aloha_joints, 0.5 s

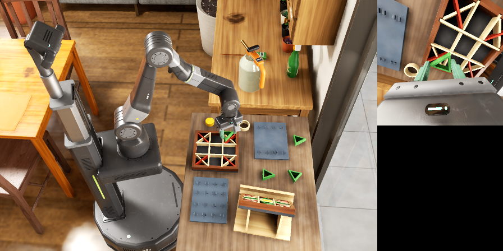R joints 3 31 97 0 52 74, 491 -89 893, 0 1 -100, -98 -22 0, 52. Torso joints 405. Base. Camera 205 -1106 2343, 7 60 -79, 98 -18 -6
[0.057, 0.549, 1.685, 0.007, 0.908, 1.290, 0.47, 0.405, 0.000, 0.000, 0.000]

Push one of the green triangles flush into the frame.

[0.158, 0.562, 1.671, -0.001, 0.914, 1.567, 0.38, 0.405, 0.000, 0.000, 0.000]
